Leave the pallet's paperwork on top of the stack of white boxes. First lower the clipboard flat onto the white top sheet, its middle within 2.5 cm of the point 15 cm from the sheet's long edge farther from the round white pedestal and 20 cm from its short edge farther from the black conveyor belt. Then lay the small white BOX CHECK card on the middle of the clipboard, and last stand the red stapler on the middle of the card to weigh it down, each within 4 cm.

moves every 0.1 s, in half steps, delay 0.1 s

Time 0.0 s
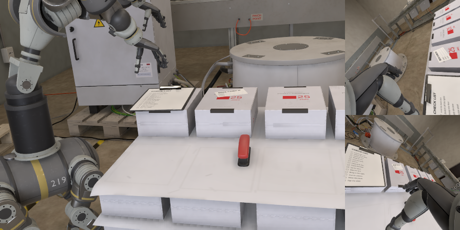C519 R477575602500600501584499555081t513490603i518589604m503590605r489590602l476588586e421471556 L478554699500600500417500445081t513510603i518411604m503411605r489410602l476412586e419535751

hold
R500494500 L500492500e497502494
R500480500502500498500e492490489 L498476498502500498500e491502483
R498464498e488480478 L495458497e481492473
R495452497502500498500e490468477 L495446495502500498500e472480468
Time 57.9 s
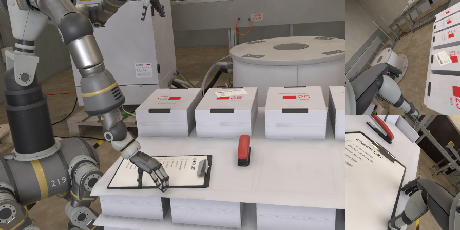C519 R475651533500600500595500469071t512498604i518581605m503580605r489581602l477580590e433532544 L479542699500600500417500445081t513510603i518411604m503411605r489410602l476412586e412541735

Re518498509
hold
Re513498508
Re518502509
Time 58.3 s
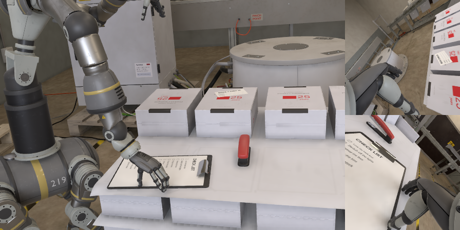C519 R475651533500600500595500469071t513498604i518581605m503580605r489581602l477580590e437531546 L479542699500600500417500445081t513510603i518411604m503411605r489410602l476412586e412541735

R500494500
R498482500500498500500
R500466498500496500500
R500456498502494500500
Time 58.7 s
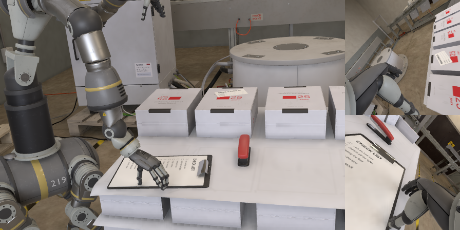C519 R475648533500600500595500470070t513498604i518581605m503580605r489581602l477580590e439529547 L479542699500600500417500445081t513510603i518411604m503411605r489410602l476412586e412541735

R503450504502490500500
R506446511500484500500
R515444520500478500500
R525444528500474500500
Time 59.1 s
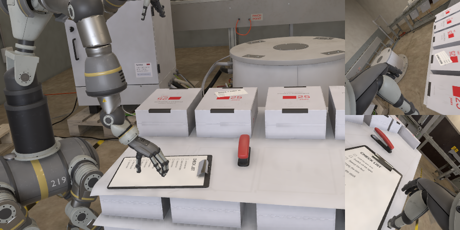C519 R476637534500600500598500478070t513498604i518581605m503580605r489581602l477580590e442519546 L479542699500600500417500445081t513510603i518411604m503411605r489410602l476412586e412541735

R531446540500470500500
R536448547500466500500
R542452556502464500500
R547456561502462502500e499466504
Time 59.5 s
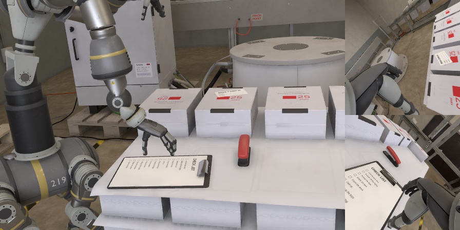C519 R483626543500600500600500501070t513498604i518581605m503580605r489581602l477580590e445507548 L479542699500600500417500445081t513510603i518411604m503411605r489410602l476412586e412541735

R547458565500460502500
R547458565500460500500
R546460567502462500500
R544464568502464500500
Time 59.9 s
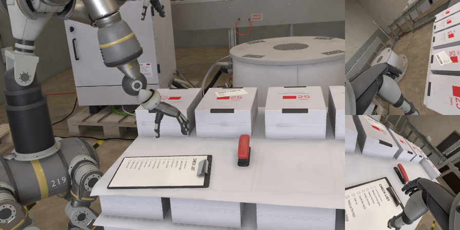C519 R493617557500600500595500530070t513498605i518581605m503580605r489581602l477580590e446500549 L479542699500600500417500445081t513510603i518411604m503411605r489410602l476412586e412540735

R543466566500466500500
R543468564500468500500
R543468562500472500500
R538472559500474500500
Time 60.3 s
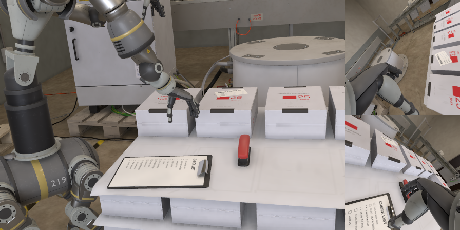C519 R502609571500600500585500552070t513498605i518581605m503580605r489581602l477580590e447498550 L479542699500600500417500445081t513510603i518411604m503411605r489410602l476412586e412540735

R536472559502474500500
R532472560502476500500
R531472564502476500500
R529474564502476500500
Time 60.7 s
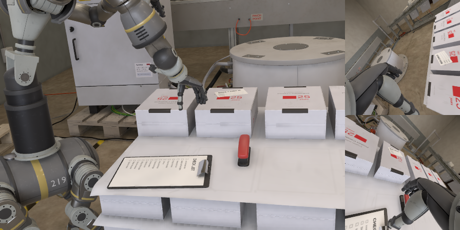C519 R510603584500600501575500566070t513498605i518581605m503580605r489581602l477580590e453495556 L479542699500600500417500445081t513510603i518411604m503411605r489410602l476412586e412540735

R532474562502476500500
R536472561502476500500
R539470563502478500500
R537474565502478500500
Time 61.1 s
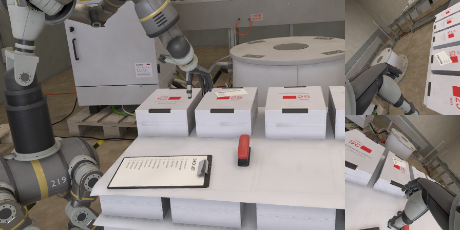C519 R517598597500600502562499579070t513498605i518581605m503580605r489581602l477580590e461490566 L479542699500600500417500445081t513510603i518411604m503411605r489410602l476412586e412540735

R533476565502478498500
R529476566502478498500
R529476564502478500500
R531478564502478500500
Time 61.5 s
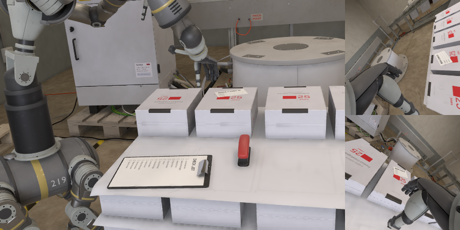C519 R524592611500600503548497588070t513498605i518581605m503580605r489581602l477580590e468488578 L479542699500600500417500445081t513510603i518411604m503411605r489410602l476412586e412540735

R531480566502478500500
R528480568504478499500
R528480568504480497500
R529482568504480497500
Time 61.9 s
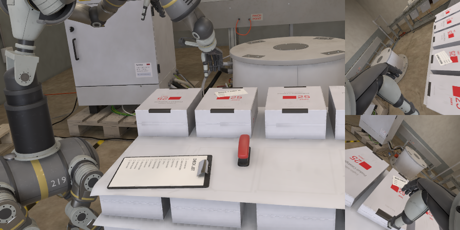C519 R530588625500600505533495594070t513498605i518581605m503580605r489581602l477580590e474487591 L479542699500600500417500445081t513510603i518411604m503411605r489410602l476412586e412540735

R532484570502480500500e516518548
R532486572502480500500e515528540
R532486572504480497500e515532540
R532486570504480497500e515538542
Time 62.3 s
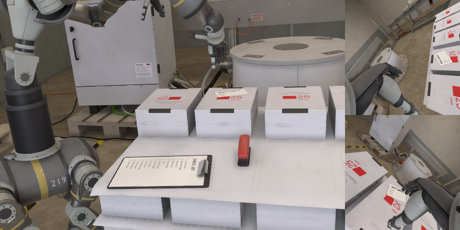C519 R537585641500600507519494598070t513498605i518581605m503580605r489581602l477580590e477491601 L479542699500600500417500445081t513510603i518411604m503411605r489410602l476412586e412540735

R529490566504482499500e513540542
R528492558504486499500e510542537
R522494547502488500500e505538532
R514494534502492500500
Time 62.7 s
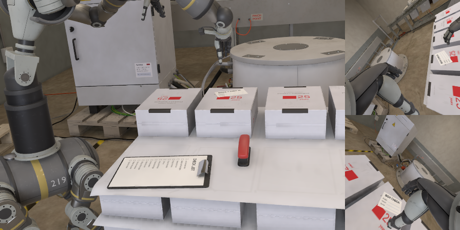C519 R543583654499600509506491599070t513498605i518581605m503580605r489581602l477580590e480500610 L479542699500600500417500445081t513510603i518411604m503411605r489410602l476412586e412541735

R505500519502496500500
R504502510
hold
R500498500
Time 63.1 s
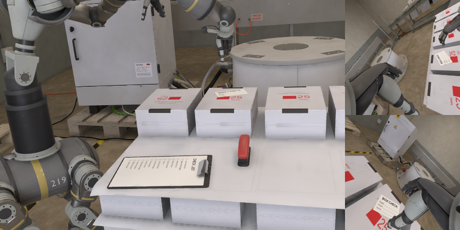C519 R544582658499600510503490599070t513498605i518581605m503580605r489581602l477580590e481504614 L479542699500600500417500445081t513510603i518411604m503411605r489410602l476412586e412541735

hold
R500510498 L502508500
R500528500498498500500e510514500 L502524502498500502500e509512515
R500546500498498502500e522520496 L503542504e520520533
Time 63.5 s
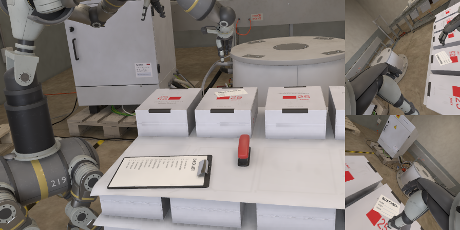C519 R544583658499600510503490599070t513498605i518581605m503580605r489581602l477580590e481504613 L479543699500600500417500445081t513510603i518411604m503411605r489410602l476412586e412541735

R502562500499500504500e529522491 L505556505498500502500e528522546
R504562501498502502500e528526487 L505560503498500502500e529514552
R500552498e526524486 L500552500e528508548
R498542498500500500500e524520488 L500542498e529508540
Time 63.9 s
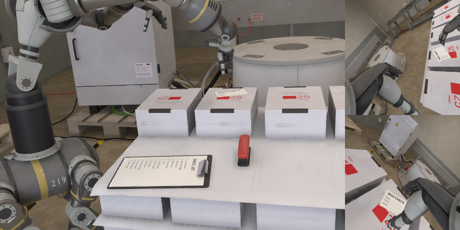C519 R544597658497600508504492600070t513498605i518581605m503580605r489581602l477580590e486510612 L479556699497600499417497445081t513510603i518411604m503411605r489410602l476412586e416545744

R500540500e522518488 L500540500e532512533
R500542500e522522486 L500542500e534512533
R500540500e520522485 L500540500e533510531
R500536500e518522485 L498536498e533508527
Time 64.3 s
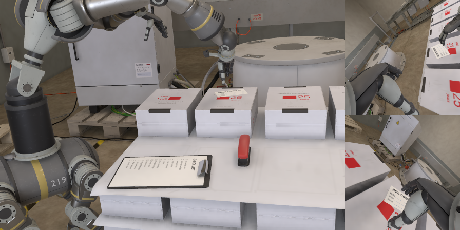C519 R544606657497600508504492600070t513498605i518581605m503580605r489581602l477580590e491514610 L479565699497600498417497445081t513510603i518411604m503411605r489410602l476412586e423548752

R500530500e516520485 L498532498e532510523
R500528500502500498500e514520486 L498530498502500500500e532508521
R500520500e510516484 L498522498502500498500e533506517
R500508500502500498500e506508485 L498510498502500498500e530504511
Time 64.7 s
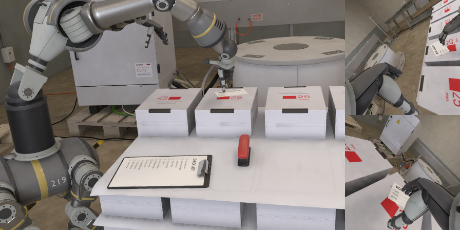C519 R544613657498600509504491600070t513498605i518581605m503580605r489581602l477580590e494519606 L479572699498600499417498445081t513510603i518411604m503411605r489410602l476412586e430550757

R502494502502500498500 L498498498502500498500e517498505
L498494498
hold
hold
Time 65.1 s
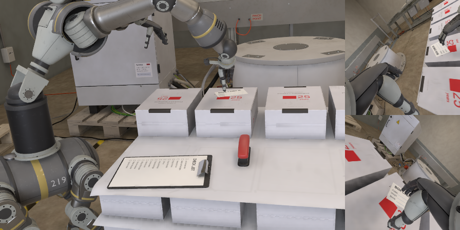C519 R544611658500600510503490599070t513498605i518581605m503580605r489581602l477580590e494519604 L478571699500600500416500445081t513510603i518411604m503411605r489410602l476412586e434549759

hold
Rt502501500i500501500m500501500
Rt521513501i501509498m500506500r500502500l499502499
Rt543536492i502521492m500518499r499512498l498504498
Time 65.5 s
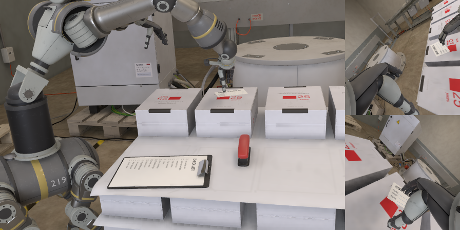C519 R544612658500600510503490599070t514499605i518581605m503581605r489581602l477580590e495519604 L478572699500600500417500445081t513510603i518411604m503411605r489410602l476412586e434550759

Rt546558477i504530484m500532492r498521494l495511494
Rt523568463i504527482m500539483r497534483l491521485
Rt493558464m500529482r497524487l491519485
Ri501508493m501513490r498517487l494513487
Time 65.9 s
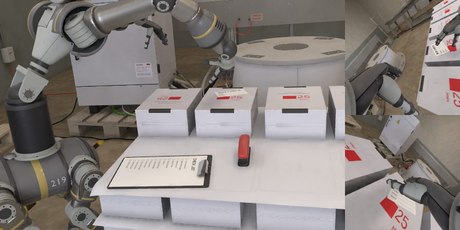C519 R544612658500600509504491599041t565562578i522613589m503619595r487610592l471594581e495519604 L479572699500600500417500445081t513510603i518411604m503411605r489410602l476412586e434550759

Rt488514491i500506494m501506494r499508492
Rt494504498i500504496
R500502500t496502500m500502498r500502498
R502508500502500500500
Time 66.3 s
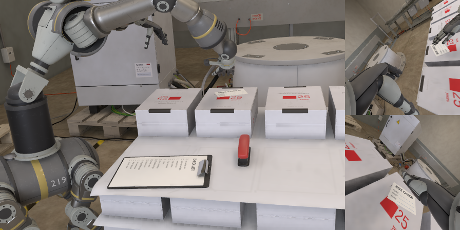C519 R544612658500600509503491599027t549586563i522620582m504629586r485622582l467601575e495519604 L479572699500600500417500445081t513510603i518411604m503411605r489410602l476412586e434550759

R504518499504500499500
R506526497506502499500t499501499
R508532497506502499500
R512536496508502499500
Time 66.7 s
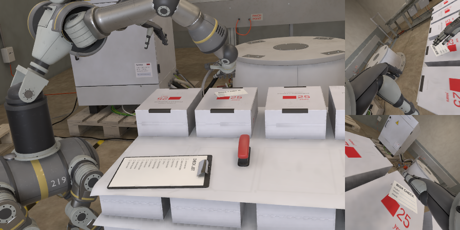C519 R545616657500599513504487599025t546587563i522621581m504629586r485622582l467601575e495523603 L479572699499600500417500445081t513510603i518411604m503411605r489410602l476412586e434550759

R514540498508504499500
R514544498508504501500
R514540500508502499500
R514536498508502499500
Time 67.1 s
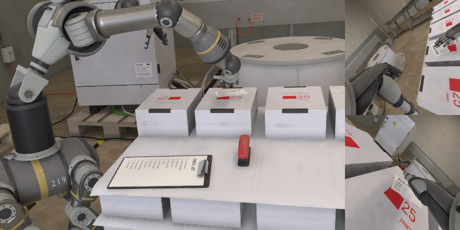C519 R548625657500598518506482598025t546587562i522621581m504629586r485622582l467601574e497532603 L479572699500600500417500445081t513510603i518411604m503411605r489410602l476412586e434550759

R512530500508504499500
R506522501506502499500
R504514501
hold
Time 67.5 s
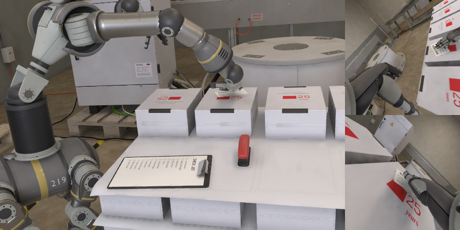C519 R550630657502597523507477597025t546587562i522621581m504629586r485622582l467601574e498540604 L479572699500600500417500445081t513510603i518411604m503411605r489410602l476412586e434550759

hold
hold
R500502500
hold
R500504500
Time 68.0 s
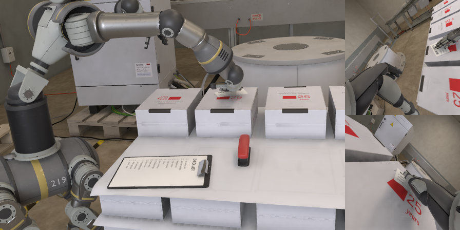C519 R550631657502597523507477597025t546587562i522621581m504629586r485622582l467601574e498541604 L479572699500600500417500445081t513510603i518411604m503411605r489410602l476412586e434550759

R502502500
hold
R500502500
hold
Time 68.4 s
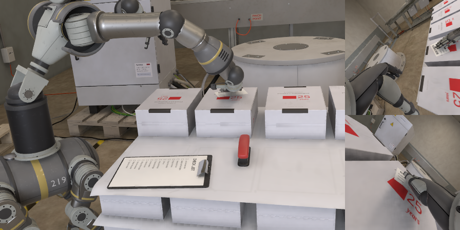C519 R550631657502597523507477597025t546587562i522621581m504629586r485622582l467601574e498541605 L479572699499600500417500445081t513510603i518411604m503411605r489410602l476412586e434550759

R500502500
R500502500
R500504500
R498504500
hold
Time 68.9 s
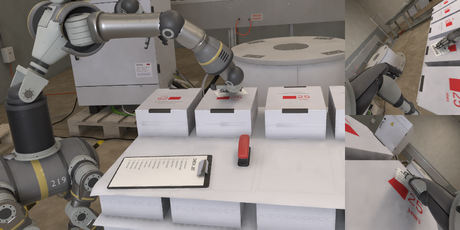C519 R550632657502597523507477597025t546587562i522621581m504629586r485622582l467601574e498542605 L479572699500600500417500445081t513510603i518411604m503411605r489410602l476412586e434550759

hold
R502502500
hold
R500504500
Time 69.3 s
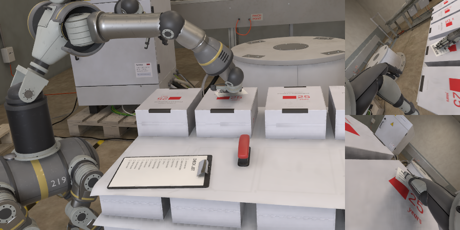C519 R550632657502597523507477597025t546587562i522621581m504629586r485622582l467601574e498542605 L479572699500600500417500445081t513510603i518411604m503411605r489410602l476412586e434550759

hold
R500502498
R500502498
hold
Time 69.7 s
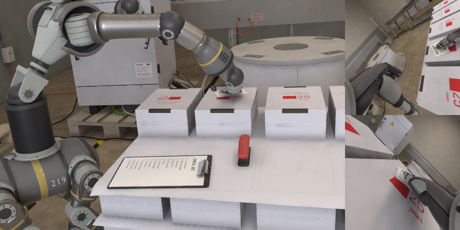C519 R550633657502597523507477597025t546587562i522621581m504629585r485622582l467601574e498542605 L479572699500600500417500445081t513510603i518411604m503411605r489410602l476412586e434550759

R500502500
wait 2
Rm500499501
R500502500
R500504498m500499502
R497504496
R497504494
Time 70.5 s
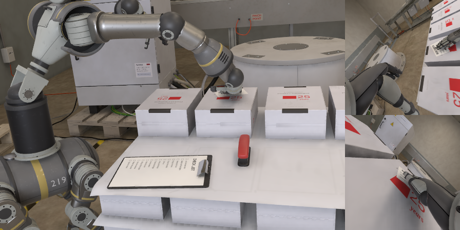C519 R550633657502597523507477597026t546587562i522621581m504630584r485622582l467601574e498543605 L479572699500600500417500445081t513510603i518411604m503411605r489410602l476412586e434550759

R497504492500500500500m500497503
R499504492m500496504
R498504490
R496504490m500497503
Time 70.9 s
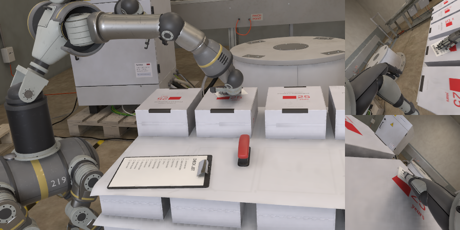C519 R550634656502597524507476597026t546587562i522621581m503630584r485622582l467601574e498543604 L479572699500600500417500445081t513510603i518411604m503411605r489410602l476412586e434550759

R496504488
R496502490i501500500
R498502490m501496504r500499500
R498502490
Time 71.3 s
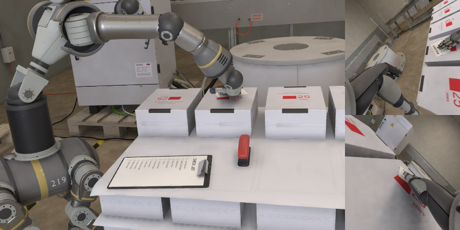C519 R549634654502597524507476597026t546587562i522621581m503630584r485622581l467601574e497543603 L479572699499600500417500445081t513510603i518411604m503411605r489410602l476412586e434550759

R498502488i500499501
R498502488m501496505r500499501
R498502488r500500501
R498500486
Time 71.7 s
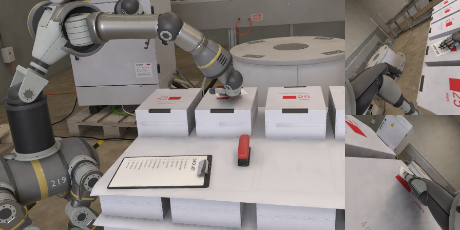C519 R549634652502597524507476597025t546587562i523621581m504630584r485621581l467602574e497543601 L479572699499600500417500445081t513510603i518411604m503411605r489410602l476412586e434550759

R496502487
R496502488m500496505
R496502488
R498502488m500495505
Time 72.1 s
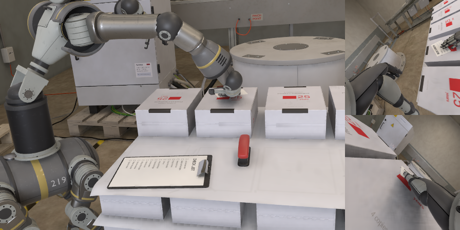C519 R548633650502597524507476597025t546587562i523621581m504630585r485622582l467602574e496542599 L479572699500600500417500445081t513510603i518411604m503411605r489410602l476412586e434550759

R498502488
R498504486
R498504486
R496502488
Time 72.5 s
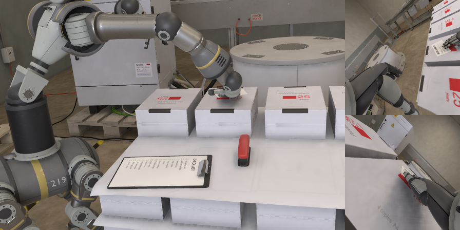C519 R547633647502597524507476597025t546587562i523620581m504629585r485622582l467602574e495542598 L479572699500600500417500445081t513510603i518411604m503411605r489410602l476412586e434550759

R499502492
R499504494m500495506
hold
hold
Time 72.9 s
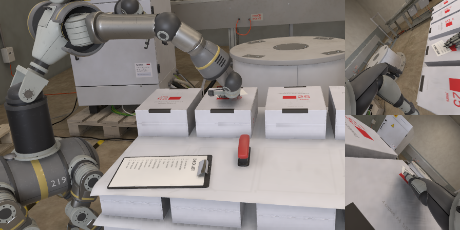C519 R547634646502597524507476597025t546587562i523620581m504629585r485622582l467602574e495542597 L478572699500600500417500445081t513510603i518411604m503411605r489410602l476412586e434550759

R500504498l499501498
hold
R499502496m501495505
R499502494
R499504494
